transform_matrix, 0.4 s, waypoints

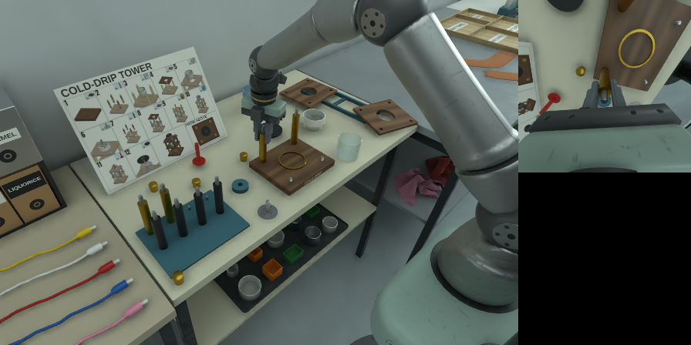R 631 25 111, 1 0 -100, -93 -36 -1, 21. Base. Camera 30 561 690, 57 -49 -66, -65 -76 1
matrix: 0.363 -0.932 0.006 0.631 -0.932 -0.363 0.005 0.025 -0.002 -0.008 -1.000 0.111; gripper: 0.021
base: 0.000 0.000 0.000

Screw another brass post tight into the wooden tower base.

matrix: -0.453 -0.891 0.009 0.632 -0.891 0.453 0.003 0.023 -0.007 -0.007 -1.000 0.111; gripper: 0.015
